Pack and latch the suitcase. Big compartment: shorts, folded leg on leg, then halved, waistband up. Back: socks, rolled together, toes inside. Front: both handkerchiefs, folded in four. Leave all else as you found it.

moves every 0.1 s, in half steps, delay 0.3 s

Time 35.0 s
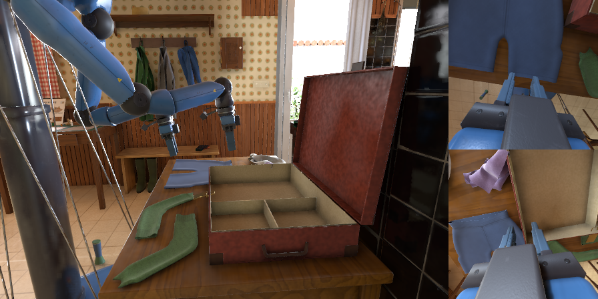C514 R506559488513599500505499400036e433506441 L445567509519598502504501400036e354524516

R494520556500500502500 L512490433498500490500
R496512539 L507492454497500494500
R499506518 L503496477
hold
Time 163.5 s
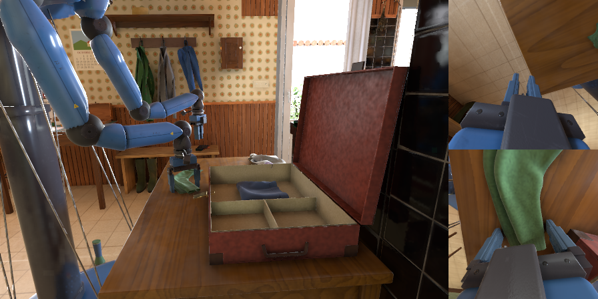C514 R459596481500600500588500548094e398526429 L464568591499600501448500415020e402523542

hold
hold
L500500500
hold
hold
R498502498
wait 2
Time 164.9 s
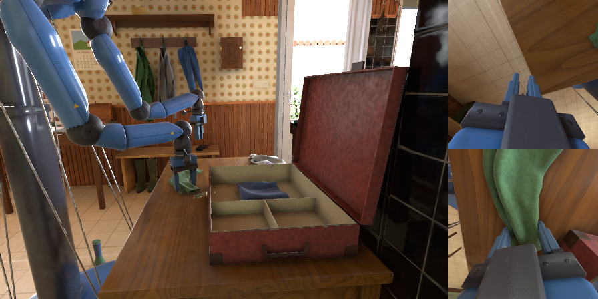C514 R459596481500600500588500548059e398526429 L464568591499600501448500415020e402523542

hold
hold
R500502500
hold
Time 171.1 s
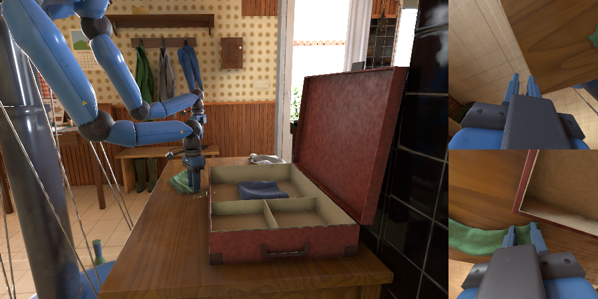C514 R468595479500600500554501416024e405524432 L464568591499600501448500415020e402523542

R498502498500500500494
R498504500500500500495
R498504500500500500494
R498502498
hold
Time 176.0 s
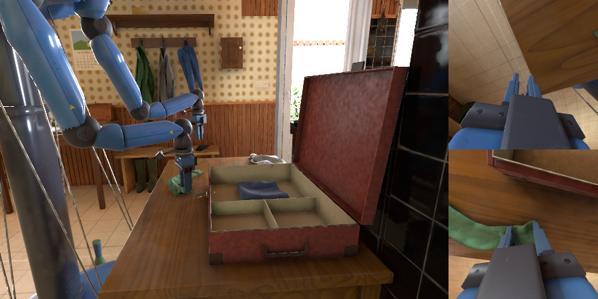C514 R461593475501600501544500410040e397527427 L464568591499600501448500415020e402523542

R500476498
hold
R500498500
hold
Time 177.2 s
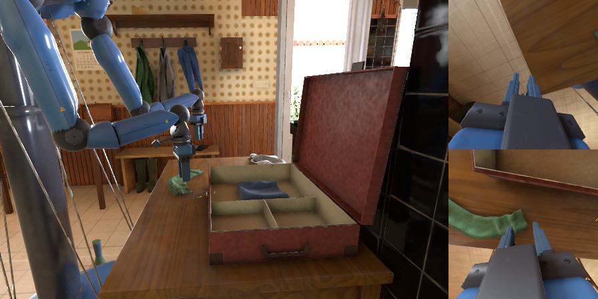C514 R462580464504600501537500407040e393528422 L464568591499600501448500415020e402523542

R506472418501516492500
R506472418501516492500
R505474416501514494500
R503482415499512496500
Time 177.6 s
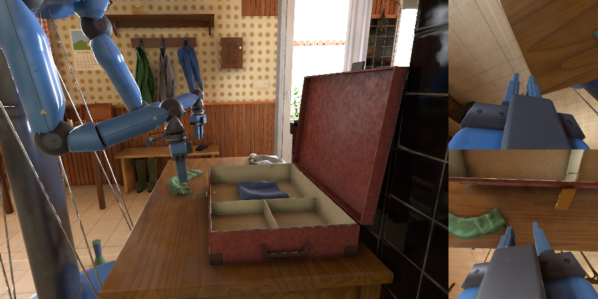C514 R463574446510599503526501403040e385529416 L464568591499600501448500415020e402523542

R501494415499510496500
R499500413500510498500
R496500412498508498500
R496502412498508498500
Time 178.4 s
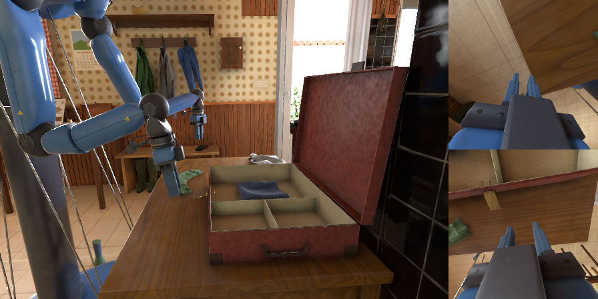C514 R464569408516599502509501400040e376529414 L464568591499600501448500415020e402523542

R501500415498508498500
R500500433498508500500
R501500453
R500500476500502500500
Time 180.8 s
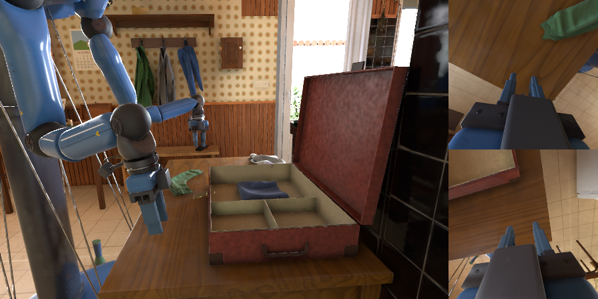C514 R461573373515599501500501400040e384529412 L467573565503598479409494460030e398525536

R495506491 L504506459489528496500
R494506489500500502500 L502508459489526496500
R494504489 L502508459489526496500
R496504488 L502508459489528496500
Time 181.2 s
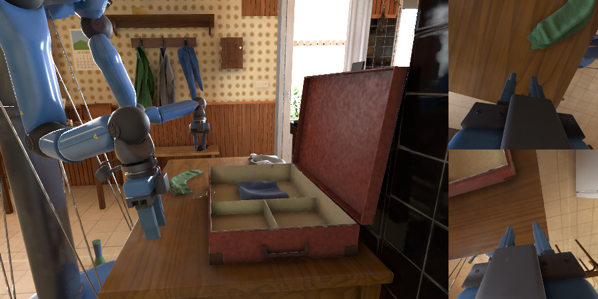C514 R460574370513599501500501400040e384529411 L468575556500596471402494481030e398525535

R496506488498500502500 L502506459489528496500
R496506486 L502508459489526496500
R496506486500500502500 L502508461489526496500
R498508486 L499510466488526498500
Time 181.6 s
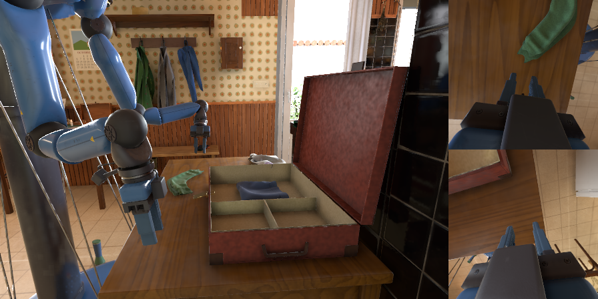C514 R459576368512599501500501400040e385529410 L468577547497593463400497502030e399525533

R500510484 L495512470486524502500
R499512482 L492516475485524506500
R499512482 L490516475483524507500
R499514482500500502500 L490514475483522507500
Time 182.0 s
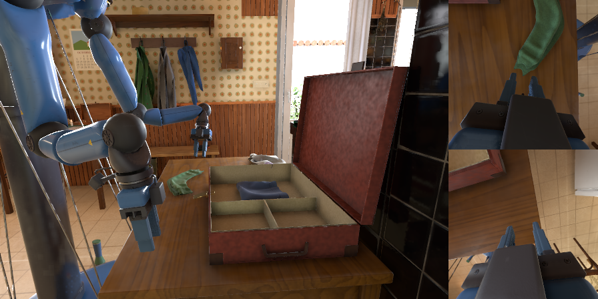C514 R458578364511599501500501400040e386529410 L468579539490589456402500522030e401525533

R499514480 L490514477483522507500
R499514480 L493514479483522507500
R499514482 L490514477485524506500
R499512482498500502500 L489514479485522506500
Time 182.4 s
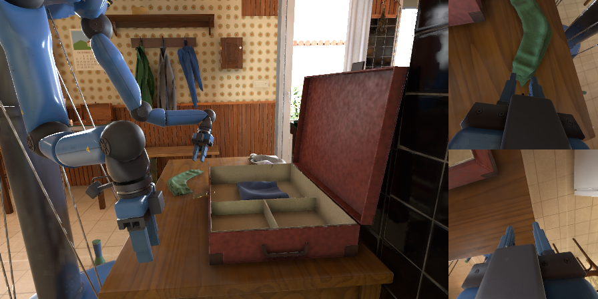C514 R458581360510599501500501400040e388529408 L466583533477583448408499539030e406523534

R500510486 L492512485489518506500
R498506490 L496508488492512503500
L497502494496506503500
R500500498 L498500498
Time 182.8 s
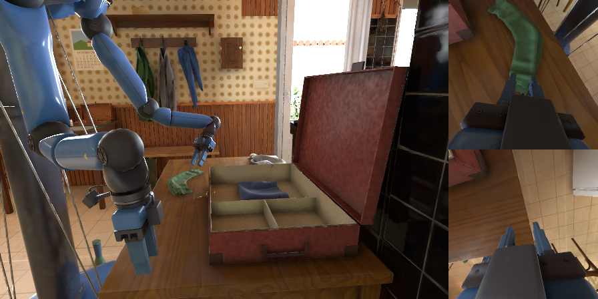C514 R458584356509600500500500400040e390529406 L464586529464574444416501554030e413520535

hold
hold
hold
hold
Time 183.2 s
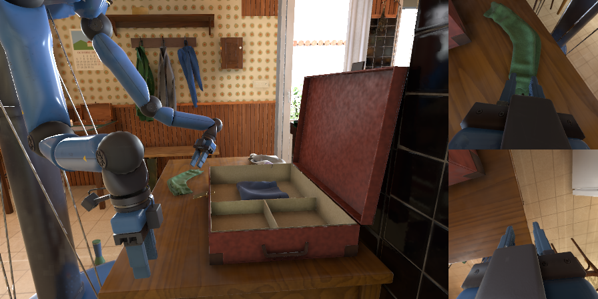C514 R458584355509600500500500400040e390528406 L464587527461572443418501558030e416518536

L500500502
hold
L500500502
hold
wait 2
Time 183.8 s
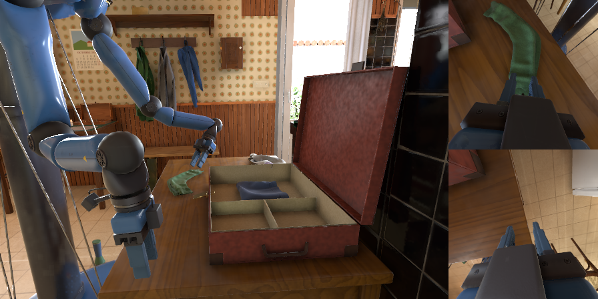C514 R458584355509600500500500400040e390528406 L464587528461573443418501558030e416518536

L497510496498500500506
L495518495496500501500
L495520493496500503500
L497520494496500503500
L499512496
hold
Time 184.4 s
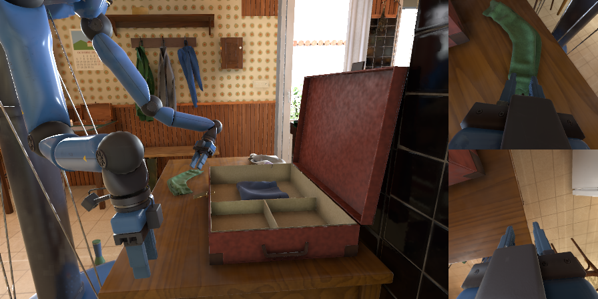C514 R458584355509600500500500400040e390528406 L464589527460571442418501558030e417517536

hold
hold
hold
hold
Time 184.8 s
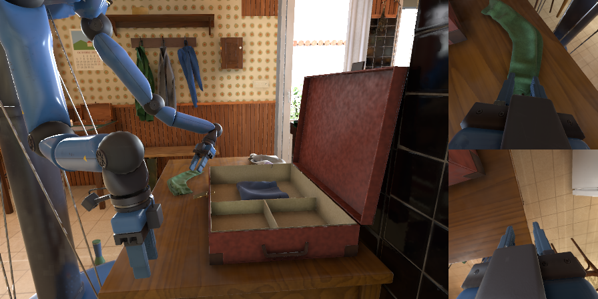C514 R458584355509600500500500400040e390528406 L463592526460570441418501558036e420516537

hold
L500502500
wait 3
L500504500
hold
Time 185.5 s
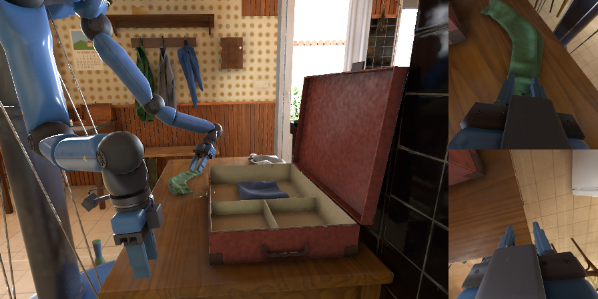C514 R458584355509600500500500400040e390528406 L463592526460570441418501558036e420516537

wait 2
L500502500500500500490
L500502500500500500490
L500502500500500500490
L500502500502500500490
L498502500502500500490
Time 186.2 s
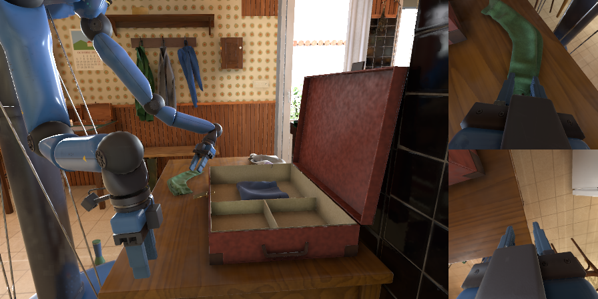C514 R458584355509600500500500400040e390528406 L463592526460570441418501558036e420516537

L498504500500500500490
L498502500500500500490
L500502500500500500492
L500504500500500502492
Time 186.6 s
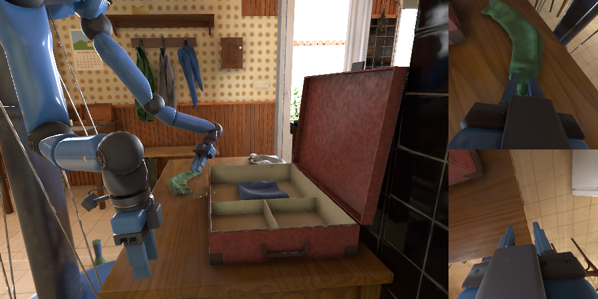C514 R458584355509600500500500400040e390528406 L463592526460570441418501558026e420516537

L500502500500500502492
L500502500502500500500
L498502500502500500495
hold
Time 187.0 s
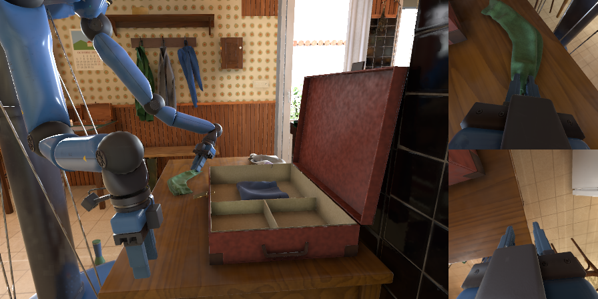C514 R458584355509600500500500400040e390528406 L463592526459570441418501558017e420516537

L500504500
hold
hold
hold
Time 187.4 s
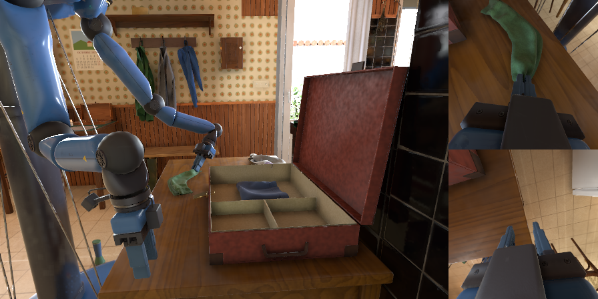C514 R458584355509600500500500400040e390528406 L463592526459570441418501558005e420516537

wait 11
L500502498505500495500
L497500496513500490500
L495498495520500485500
L495496493522500484500
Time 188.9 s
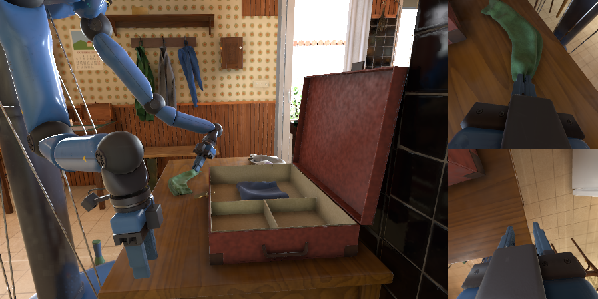C514 R458584355509600500500500400040e390528406 L463592526459570442418501558005e420516537

L495496493524500484500
L495494495524500482500
L497494494524500482500
L497494494524500482500
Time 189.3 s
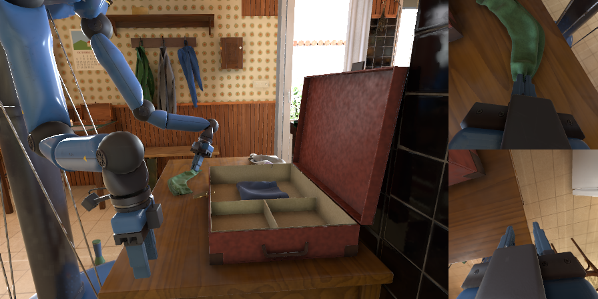C514 R458584355509600500500500400040e390528406 L463591525467582453418501558005e409522532

L497494494522500483500
L497494494522498483500
L497494494524500484500
L495496495524500484500
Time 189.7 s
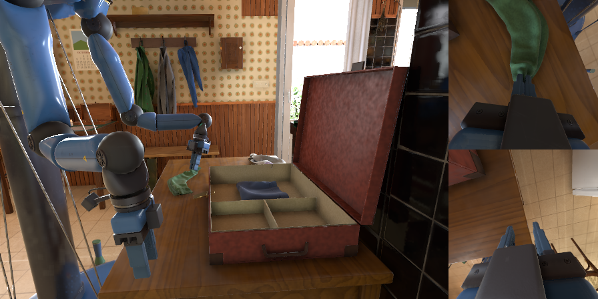C514 R458584355509600500500500400040e390528406 L462590524479593470419501558005e398526526

L495498495524500482500
L495500495524500482500
L495500495524500484500
L497498494524500484500
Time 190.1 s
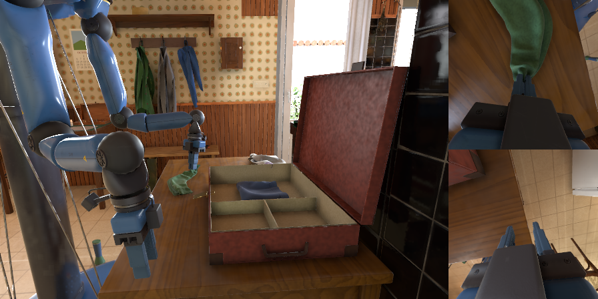C514 R458584355509600500500500400040e390528406 L461589523491599487418501558005e388528523

L497498494524500482500
L495498495524500482500
L495496495524500482500
L495496495524500482500
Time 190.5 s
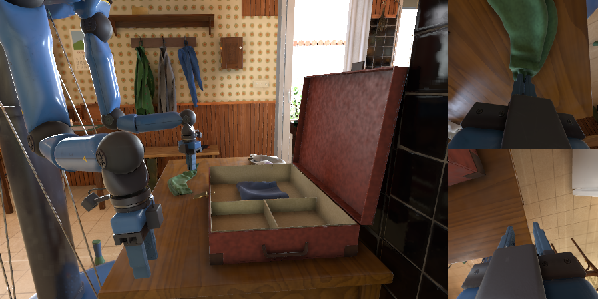C514 R458584355509600500500500400040e390528406 L460589521504600506418500558005e379529521

L497496494524500482500
L495498495524500484500
L495498495524500484500
L495500495524500482500
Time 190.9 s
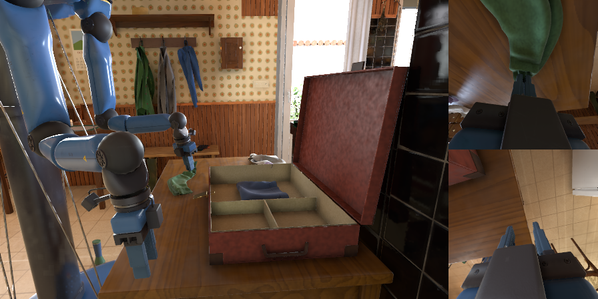C514 R458584355509600500500500400040e390528406 L459588520517596524418500558005e372529522

L497502494524500482500
L497504494524500482500
L495506493522500484500
L493506493522500484500
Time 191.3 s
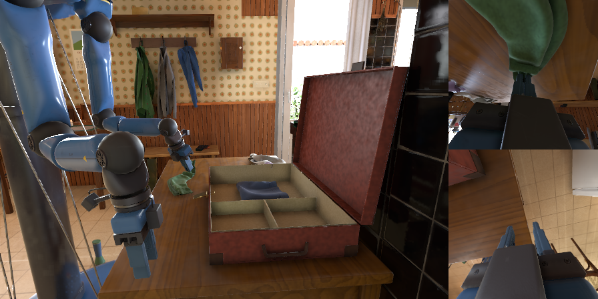C514 R458584355509600500500500400040e390528406 L458588519529586541418500558005e368529524

L495504495524500484500
L495502495524500484500
L495502495524500482500
L495504493524500482500
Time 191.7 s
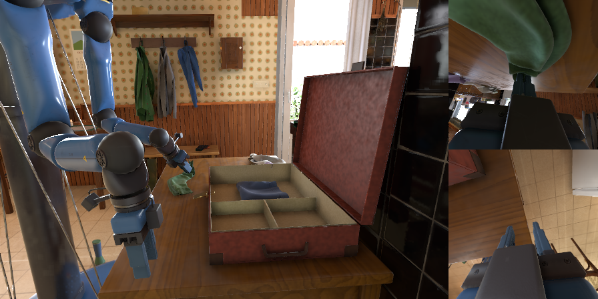C514 R458584355509600500500500400040e390528406 L457589517539574555418500558005e368529525

L495502493524500484500
L495502493522500484500
L495502495518500487500
L497500494513500490500
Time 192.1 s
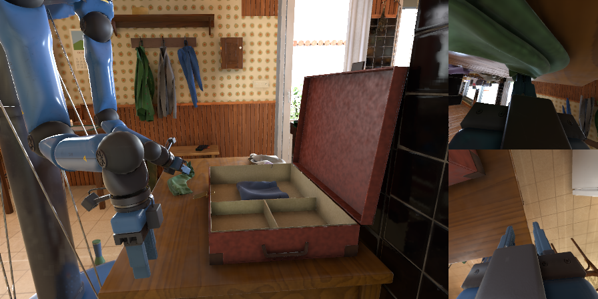C514 R458584355509600500500500400040e390528406 L456590516548556568418500558005e371529525

hold
hold
hold
hold
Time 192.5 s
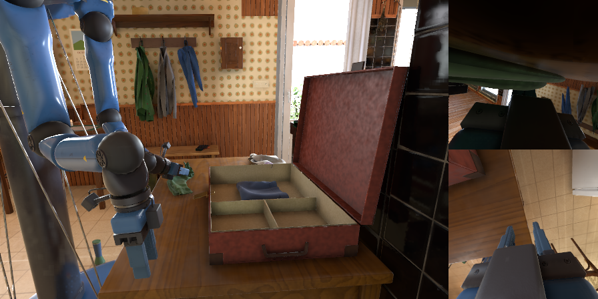C514 R458584355509600500500500400040e390528406 L455590514552543574418500558005e374529522

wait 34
L495500493504500497500
L490500485507500495500
L487500482507500495500
L487502484508498497500
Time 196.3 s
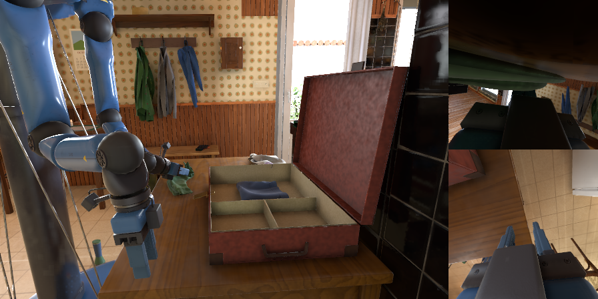C514 R458584355509600500500500400040e390528406 L455590514552543574418500558005e374529522

L493502491
L499500496500500498500
hold
L500500500500500500500
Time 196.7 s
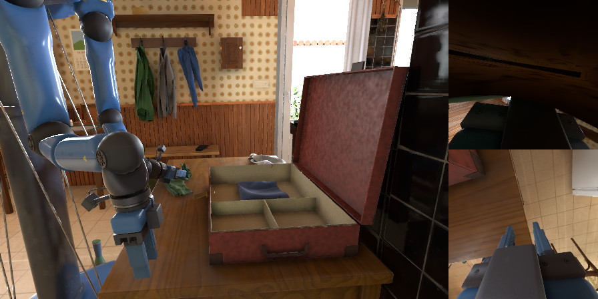C514 R458584355509600500500500400040e390528406 L453591510553537576418499557005e377529519

hold
L500500500500500500540
L500500500500500500540
L500500500500500500540
L500498500500500500540
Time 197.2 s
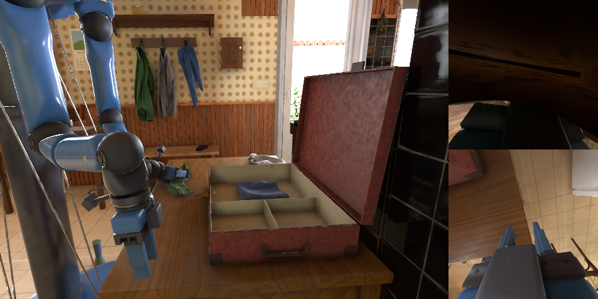C514 R458584355509600500500500400040e390528406 L453591510553537576418500557005e377529519

L498498500500500500540
L498500500500500500540
L500500500500500500540
L500500500500500500531
hold
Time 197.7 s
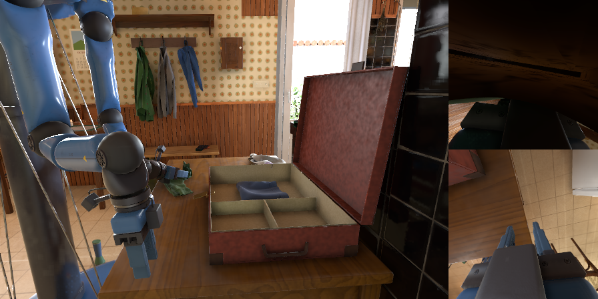C514 R458584355509600500500500400040e390528406 L453590510553537576418499557035e377529519

hold
hold
hold
hold
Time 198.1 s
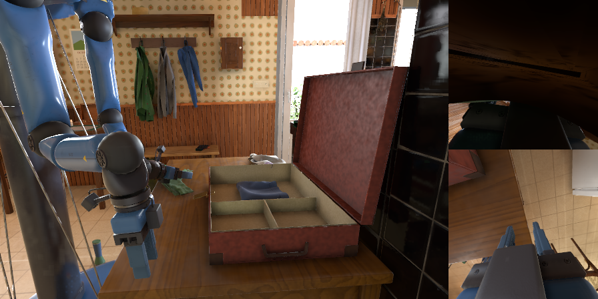C514 R458584355509600500500500400040e390528406 L453591510553537576418499557080e377529519

L500492502495500505500
L503484504487500508500
L502476502483500511500
L500472502480500515500
L500470500478500516500
L500470500480500513500
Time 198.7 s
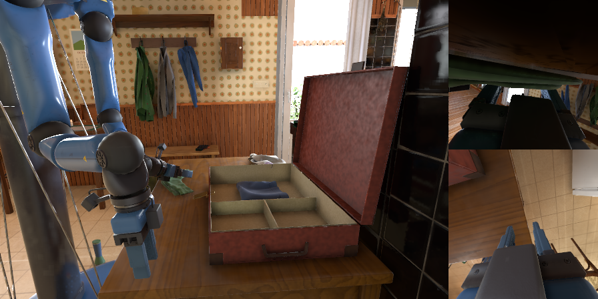C514 R458584355509600500500500400040e390528406 L453589511552542575418500557080e375529521

L500476500483502511500
L500484500489500508500
L500492500495500505500
hold
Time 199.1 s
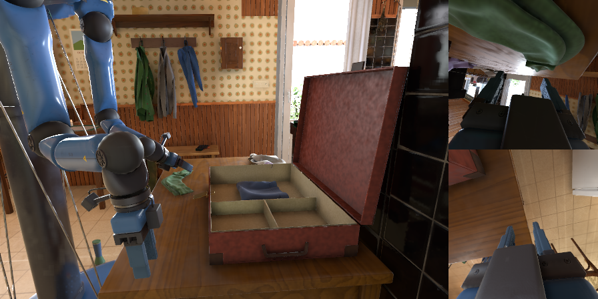C514 R458584355509600500500500400040e390528406 L453582511546558567418500557080e370529526

hold
L501502506494498503460
L500504514485496508460
L499504520480496513460
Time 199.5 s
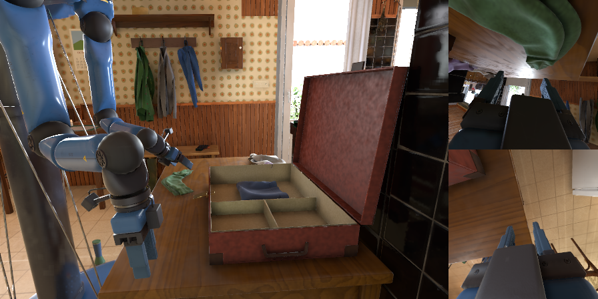C514 R458584355509600500500500400040e390528406 L453580511544564563419500558080e369529527

L499504522476496516463
L499504522474494516500
L497504521472494516500
L499504520472494516500
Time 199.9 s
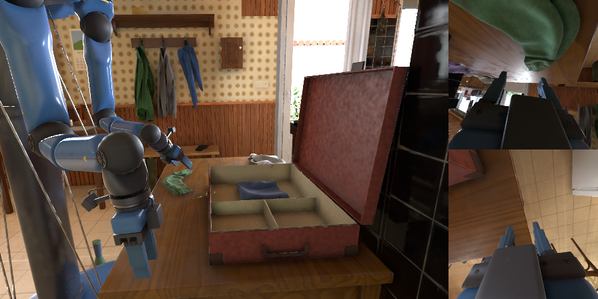C514 R458584355509600500500500400040e390528406 L453581513539572557417500556061e367529527

L499502520474494516500
L499502520474494516500
L497502521472496516500
L497502521472496516500
